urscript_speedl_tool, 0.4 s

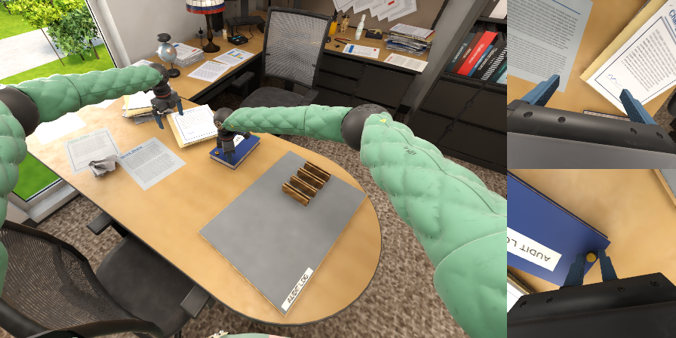R -108 734 715, 0 100 0, 22 0 -98, 26. L -373 631 857, 0 100 0, 55 0 84, 110. Base. Head 2 48. Camera 784, 0 75 66, 100 0 0

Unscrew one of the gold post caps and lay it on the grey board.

speedl(in_tool([-0.001, 0.000, 0.000, 0.00, 0.00, -0.11]), a=5) # right
rq_move(227) # right
speedl(in_tool([0.000, 0.000, 0.000, 0.00, 0.00, 0.00]), a=5) # left
rq_move(0) # left
set_base([0.000, 0.000, 0.000])
set_head([0.00, 0.00])
